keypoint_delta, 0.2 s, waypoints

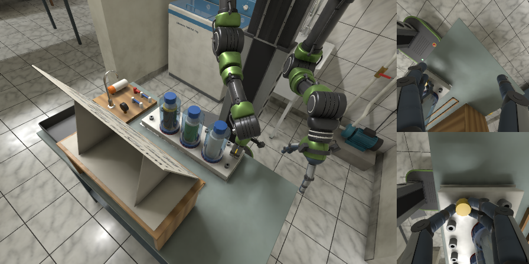R 252 687 493, 0 100 0, -50 0 -86, 19, tips 0 -19 145, 12 17 146, -12 16 146. L 393 543 337, 0 100 0, 4 0 -100, 126, tips 0 75 145, 12 -73 147, -12 -73 147. Base. Camera 750, 9 76 65, 99 -12 0

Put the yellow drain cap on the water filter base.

R500500500503499502496499496t500498500i500502500m500501500 L500500500501499500498501500t500500500i500500500m500500500 B500500500
